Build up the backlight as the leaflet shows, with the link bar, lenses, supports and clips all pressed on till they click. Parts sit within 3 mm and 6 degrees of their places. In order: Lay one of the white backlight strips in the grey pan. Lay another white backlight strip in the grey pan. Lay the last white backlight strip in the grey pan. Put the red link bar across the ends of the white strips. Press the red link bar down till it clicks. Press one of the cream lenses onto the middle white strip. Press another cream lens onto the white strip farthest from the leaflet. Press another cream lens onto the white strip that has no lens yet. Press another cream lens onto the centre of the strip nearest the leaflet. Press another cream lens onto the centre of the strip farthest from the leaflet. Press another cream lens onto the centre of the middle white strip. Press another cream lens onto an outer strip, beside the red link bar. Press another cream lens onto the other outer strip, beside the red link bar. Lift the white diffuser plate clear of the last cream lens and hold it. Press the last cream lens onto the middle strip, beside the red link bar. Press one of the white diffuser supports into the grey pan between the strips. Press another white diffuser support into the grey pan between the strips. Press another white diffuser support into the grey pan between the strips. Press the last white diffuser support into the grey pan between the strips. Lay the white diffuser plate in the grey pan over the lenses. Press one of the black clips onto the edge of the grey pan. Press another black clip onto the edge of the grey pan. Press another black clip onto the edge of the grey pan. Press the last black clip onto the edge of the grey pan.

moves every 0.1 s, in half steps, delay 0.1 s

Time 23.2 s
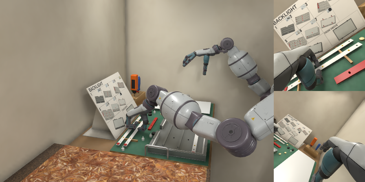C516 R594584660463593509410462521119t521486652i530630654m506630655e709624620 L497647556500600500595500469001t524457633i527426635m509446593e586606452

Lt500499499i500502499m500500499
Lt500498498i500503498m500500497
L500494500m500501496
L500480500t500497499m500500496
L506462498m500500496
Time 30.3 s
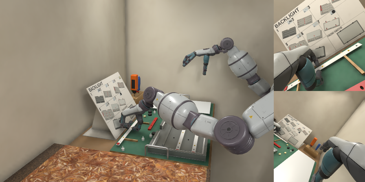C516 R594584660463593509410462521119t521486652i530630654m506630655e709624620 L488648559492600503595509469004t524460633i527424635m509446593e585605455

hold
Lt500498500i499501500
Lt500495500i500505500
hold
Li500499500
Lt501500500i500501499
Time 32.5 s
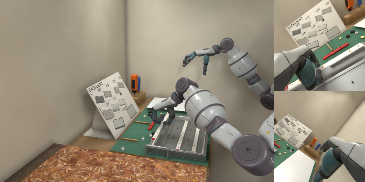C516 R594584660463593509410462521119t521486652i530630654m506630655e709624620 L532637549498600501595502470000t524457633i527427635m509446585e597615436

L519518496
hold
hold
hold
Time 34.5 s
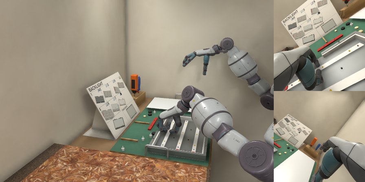C516 R594584660463593509410462521119t521486652i530630654m506630655e709624620 L538648548500600499596500471001t524457633i527427635m509446586e601619434

Lt500503500i499498500
Lt500502500
L500496500t500501500m500500502
L500480500i500499500m500500504
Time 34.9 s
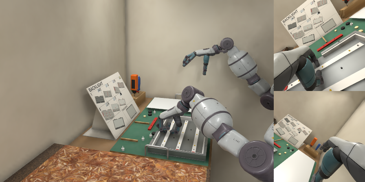C516 R594584660463593509410462521119t521486652i530630654m506630655e709624620 L538648548500600499596500471005t524460633i526424635m509446586e602619434

L498462504m500500505
L489448522499500496500m500500505
L478448545499500491500
L467462567496502488500e456468580
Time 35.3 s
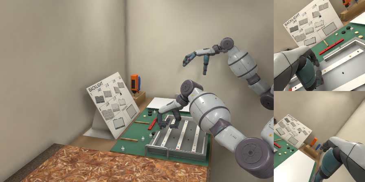C516 R594583659463593509410462521119t521486652i530630654m506630655e709624620 L537639551502600499596498471005t524460633i526423635m509446592e599617437

L462480581495502486500e458466593
L459492588496502488500e465466600
L457500589496502488500e473464600
L458506586498502490500e477460599
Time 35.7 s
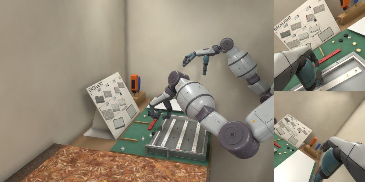C516 R594584660463593509410462521119t521486652i530630654m506630655e709624620 L529636568512599495595487470005t524460633i526423635m509446592e590610457

L460512582498500490500e482462593
L472522564499500491500e492472572
L480526541
L488516518502500499500
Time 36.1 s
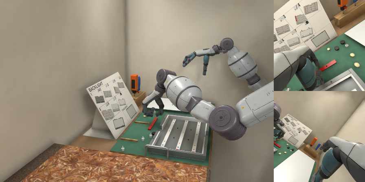C516 R594584660463593509410462521119t521486652i530630654m506630655e709624620 L522639584520598493593478470005t524460633i526423635m509446592e586602477

L498508504
hold
hold
hold
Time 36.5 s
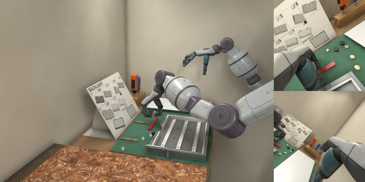C516 R594584659463593509410462521119t521486652i530630654m506630655e709624620 L521640585521598493593478470005t524460633i526423635m509446592e587601479

hold
L498502501
hold
hold
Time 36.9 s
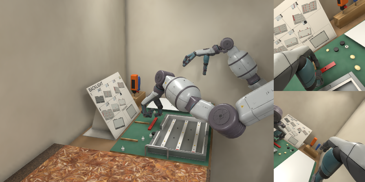C516 R594584660463593509410462521119t521486652i530630654m506630655e709624620 L521641585520598494593479470005t524460633i526423635m509446592e587601479

hold
L499518498
L498534497
L499538496
L499526498
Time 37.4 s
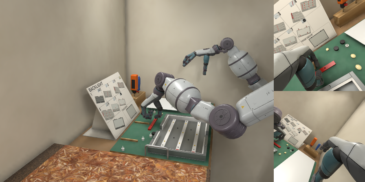C516 R594584660463593509410462521119t521486652i530630654m506630655e709624620 L521644585521598493593478470005t524460633i526423635m509446592e588602479

L500518500
L500512500
hold
hold
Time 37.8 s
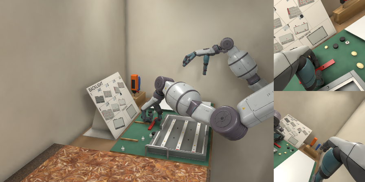C516 R594584660463593509410462521119t521486652i530630654m506630655e709624620 L521648585520598494593479470005t524460633i527424635m509446592e589604479

Lt500498501i500501501
Lt500495501i500504501
hold
L502504499500500500500t500496500i500505500
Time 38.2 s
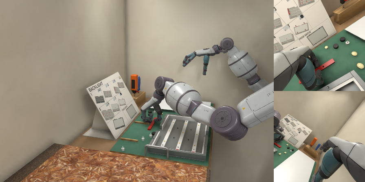C516 R594584660463593509410462521119t521486652i530630654m506630655e709624620 L521648585520598494593479470001t524458634i527426635m509446592e589604479

Lt500500499i500501499
L502504499t501498498i501503498m500500499
Lt501496497i501505497m500501496
Lt501495497
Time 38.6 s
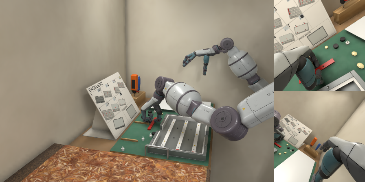C516 R594584660463593509410462521119t521486652i530630654m506630655e709624620 L521649585520598494593479470001t524458633i527426635m509446592e589604479

Lm500500496
L502500499m500500496
L500496500m500500496
L500486500m500500496
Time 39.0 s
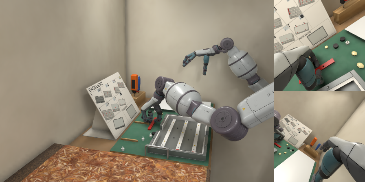C516 R594584660463593509410462521119t521486652i530630654m506630655e709624620 L521649585520598494593479470001t524458633i527426635m509446586e589604479

L501476502
L500482500m500500496
hold
hold
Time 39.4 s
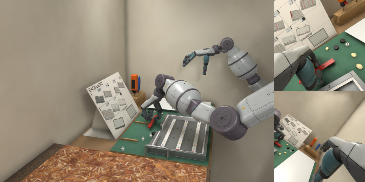C516 R594584660463593509410462521119t521486652i530630654m506630655e709624620 L521645585520598494593479470001t524458633i527426635m509446582e588603479

Lm500499498
hold
hold
L500480500m500499499
L502460496500502500500
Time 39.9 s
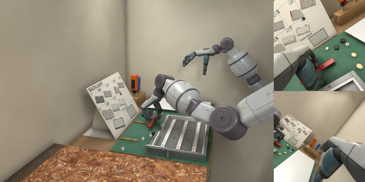C516 R594584660463593509410462521119t521486652i530630654m506630655e709624620 L521645584520598494593479470002t524458633i527426635m509445579e588603479

L508458473500510500500
L515474448500522500500e489508436
L519488430500530500500e492514413
L520490425502536499500
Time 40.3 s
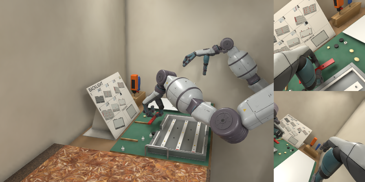C516 R594584660463593509410462521119t521486652i530630654m506630655e709624620 L523637577518598492589480460002t524458633i527426635m509445578e586603472

L523496425502538499500
L521500429502538499500
L520500435502538499500
L520500435502538499500
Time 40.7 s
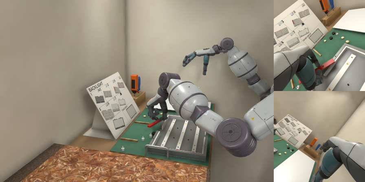C516 R594584660463593509410462521119t521486652i530630654m506630655e709624620 L528636562514598488575481437002t524458633i527426635m509445578e586606453

L520502435503538498500
L517502434500538497500
L517502437500538497500
L518502438502538499500
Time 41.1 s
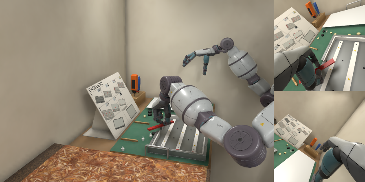C516 R594584660463593509410462521119t521486652i530630654m506630655e709624620 L531636548510598485555482418002t524458633i527426635m509445578e587606437

L519502437502540499500
L519502437502540499500
L518502436503538498500
L518502436500538497500
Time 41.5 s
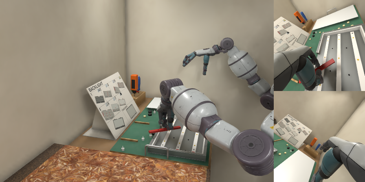C516 R594584660463593509410462521119t521486652i530630654m506630655e709624620 L536637535505599484529484406002t524458633i527426635m509445578e588603423

L518500436500538497500
L520500435502538499500
L519502430502538499500
L520502427502538499500
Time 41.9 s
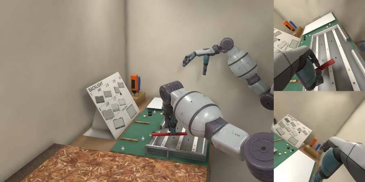C516 R594584660463593509410462521119t521486652i530630654m506630655e709624620 L539637521500599485502485401002t524458633i527426635m509445578e591600410

L521504426502536499500
L523506428500536497500
L516510440500530497500
L511514456499520498500
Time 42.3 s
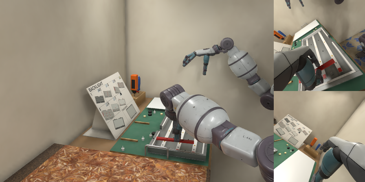C516 R594584660463593509410462521119t521486652i530630654m506630655e709624620 L544637506496599486476486404002t524458633i527426635m509445578e594596398

L507512475499510498500
hold
hold
hold
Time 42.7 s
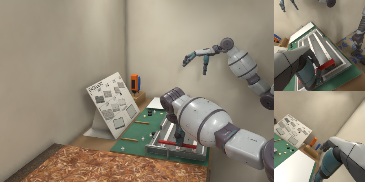C516 R594584660463593509410462521119t521486652i530630654m506630655e709624620 L545639502496599487469486406002t524458633i527426635m509445578e596595393

L500510500499500496500
L499518498498502494500
L499518498
L500514500499500498500
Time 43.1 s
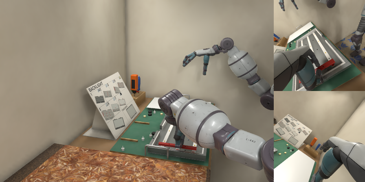C516 R594584660463593509410462521119t521486652i530630654m506630655e709624620 L545642501498599486468486406002t524458633i527426635m509445578e596595394

L500512500
L500510500
hold
hold
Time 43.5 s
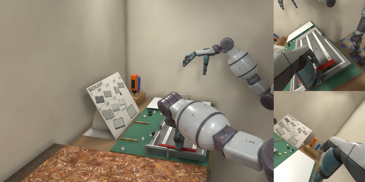C516 R594584660463593509410462521119t521486652i530630654m506630655e709624620 L545644501499599485468486406002t524458633i527426635m509445578e596596395

hold
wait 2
L502498499
hold
hold
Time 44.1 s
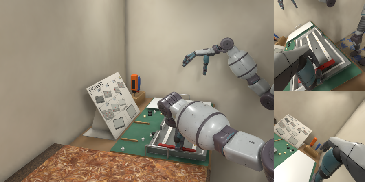C516 R594584660463593509410462521119t521486652i530630654m506630655e709624620 L545644501499599485468486406002t524458633i527426635m509445578e596596395

hold
Lt500497499i500503499
Lt500499500i500501500
L500496500t500501500i500499500
L500486500
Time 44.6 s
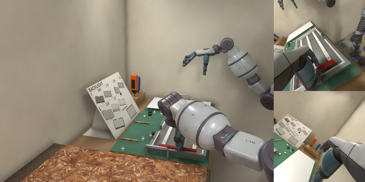C516 R594584660463593509410462521119t521486652i530630654m506630655e709624620 L545644501499599485468486406002t524458633i527426635m509445578e596596395

L490482500495500503500t500501500
L473488497488500511500i500499500m500501505
L472494495488498511500m500502508
L484498499492498506500m500501511
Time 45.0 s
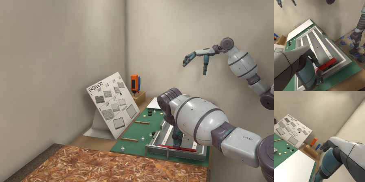C516 R594584660463593509410462521119t521486652i530630654m506630655e709624620 L542641501494598480469480407003t524459633i527425635m509445581e594595396

hold
Lm500499506
hold
hold
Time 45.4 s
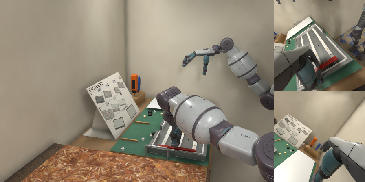C516 R594584660463593509410462521119t521486652i530630654m506630655e709624620 L540641500493597478470477407003t524459633i527425635m509446591e593594397

Lt500498500i500501500
Lt500495500i500505500
hold
Lt500496500i500505500
Lt500497500i500505500
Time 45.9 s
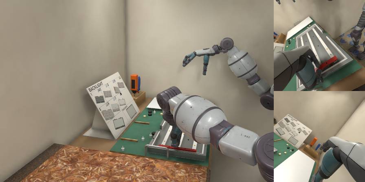C516 R594584660463593509410462521119t521486652i530630654m506630655e709624620 L540641500493597478470477407000t524455633i527429635m509446592e593594397

Lt500497500i500505500
L500502500t500496500i500504500
L500508500t500496500i500502500
L502514499t500499499i500502499
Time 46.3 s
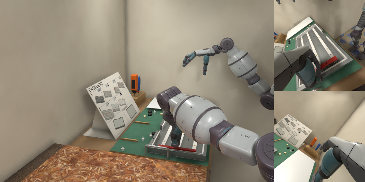C516 R594584660463593509410462521119t521486652i530630654m506630655e709624620 L540641500493597478470477407000t524452634i528434636m509446592e593594397

L500514500t501497498i501505498m500500497
L500512500t501495497i501507497m500501496
L499512498m500500496
L499514498m500500496
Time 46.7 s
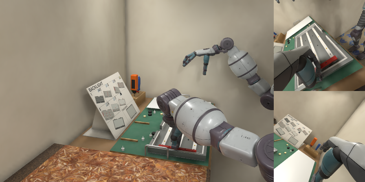C516 R594584660463593509410462521119t521486652i530630654m506630655e709624620 L541643501493597478470477407000t524451633i528436635m509446590e593595397

Lm500500496
L499510496m500500496
L499502496m500500496
L499490496m500500496
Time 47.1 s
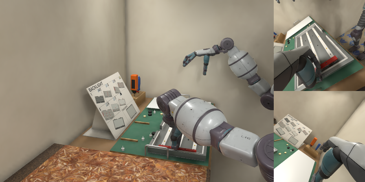C516 R594584660463593509410462521119t521486652i530630654m506630655e709624620 L541643501493597479470478407000t524451633i528437634m509446585e593595397

L499478496m500500496
L499468498t501494497m500499497
L500478500m500499498
hold
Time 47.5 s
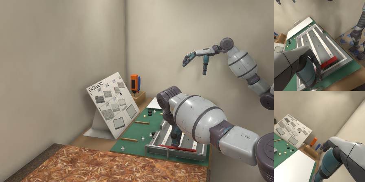C516 R594583660463593509410462521119t521486652i530630654m506630655e709624620 L540639500493597478470477407000t524451633i528436635m509445580e593593396

hold
L500500500
hold
hold
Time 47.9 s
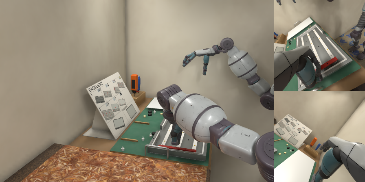C516 R594584660463593509410462521119t521486652i530630654m506630655e709624620 L540638500493597478470477407000t524451633i528436635m509445579e592593396

hold
hold
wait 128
L504484517502494499500
L512472538503486500500t501498498i500500498m500500503
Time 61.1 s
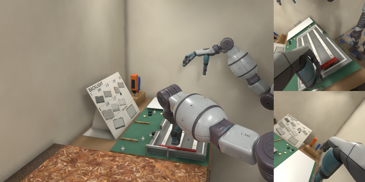C516 R594584660463593509410462521119t521486652i530630654m506630655e709624620 L541638500493597478471477407000t524451633i528436635m509445579e592593396

L522472565504478502500t500505500i499492500m500501508
L531482589504472502500t500510501i498487500m500501511
L533490602507468503500t500510502i498488501m499500508
L531496603508464504500t500506500m499500506
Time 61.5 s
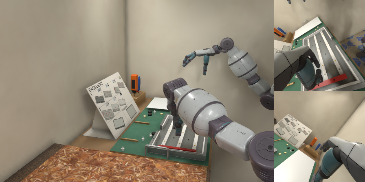C516 R594584660463593509410462521119t521486652i530630654m506630655e709624620 L546633516496598480488480403001t524457633i527426635m509446589e591596403

L531500600508462504500
L531500600507464503500m500500502
L532500597507464503500
L532500597508464504500
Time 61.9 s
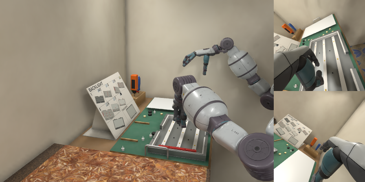C516 R594584660463593509410462521119t521486652i530630654m506630655e709624620 L553633538500599484515484402007t524461633i526422636m508446593e591604417

L531500596508464504500
L531500596508462504500
L532500595506462505500
L532502595506464505500
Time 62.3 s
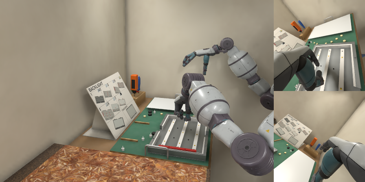C516 R594584660463593509410462521119t521486652i530630654m506630655e709624620 L559633559502599489541489410007t524461633i526422636m508446593e593611434

L531502596508464504500
L533502599508464504500
L534502601506464505500e528518602
L534504603506464505500e529514604
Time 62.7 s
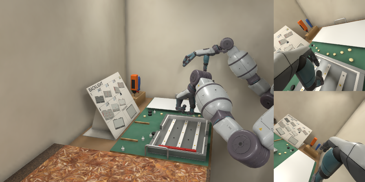C516 R594584660463593509410462521119t521486652i530630654m506630655e709624620 L566633580502600495564494424007t524461633i526422636m508446593e599618454

L533514602505466504500e538512603
L532526595505468504500e544512594
L522538565503476505500e537512560
L513550532502484503500
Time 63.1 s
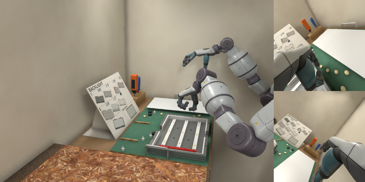C516 R594584660463593509410462521119t521486652i530630654m506630655e709624620 L573636601502600499581498441007t524461633i526422636m508446593e606620476

L501536509
L498512501
L499500498501500502500
hold
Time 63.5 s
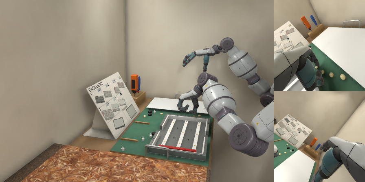C516 R594583659463593509410462521119t521486652i530630654m506630655e709624620 L573642603501600500584499445007t524461633i526422636m508446593e610622479

L501504502
L502516499
L503528498
L500530497
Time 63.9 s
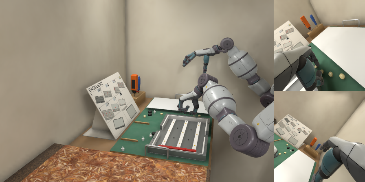C516 R594584660463593509410462521119t521486652i530630654m506630655e709624620 L574644603500600500584500446007t524461633i526422636m508446593e611623479

L500522500
L500514500
L500510500
hold
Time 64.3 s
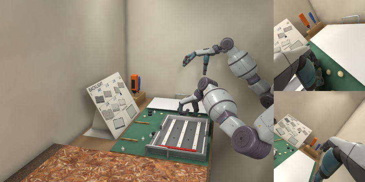C516 R594584660463593509410462521119t521486652i530630654m506630655e709624620 L574648603500600500584500445007t524461633i526422636m508446593e612624478

hold
hold
Lt500496500i500504500
Lt500495500i501505500
Li501505500
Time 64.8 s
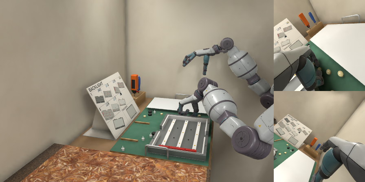C516 R594584660463593509410462521119t521486652i530630654m506630655e709624620 L574649603500600500584500446005t524459633i526423636m508446593e612624478

Lt500497500i501505500
Lt500502500i500501499
Lt500500499i500502498m500500499
L502502499t500498498i500503498m500500496
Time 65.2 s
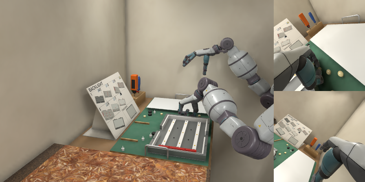C516 R594584660463593509410462521119t521486652i530630654m506630655e709624620 L574649603500600500584500446001t524458633i527427636m508446593e612624478

hold
L500498500t501497499m500500496
L500492500m500500496
L500478500m500500496
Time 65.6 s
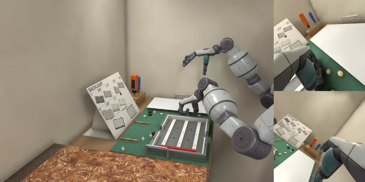C516 R594584660463593509410462521119t521486652i530630654m506630655e709624620 L574648603500600500584500446000t524458633i527428635m508446588e613624478

L500462500t501496499i501504499m500500497
L498452490500504500500m500500496e478486496
L492450471500510500500t500498499i500502499
L482460447500516500500m500500499
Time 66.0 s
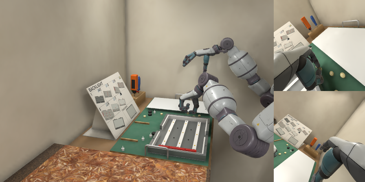C516 R594584660463593509410462521119t521486652i530630654m506630655e709624620 L574640601500600500583500444000t524457633i527428636m508445583e610623478

L474476425500522500500
L471492413499522498500t500497499i500503499
L471502410499522498500t500496499m500499499
L476512424499518498500t501496498i501504498m500499498e484494411
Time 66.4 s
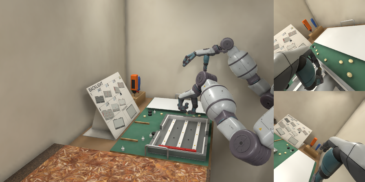C516 R594584660463593509410462521119t521486652i530630654m506630655e709624620 L569636585500600500573500432000t524457633i527428635m508445583e605622463

L482522447499514498500t501495498m500499497
L489522471499508498500t501496498i501504498
Lt500498499i500502499
L499504498m500501501
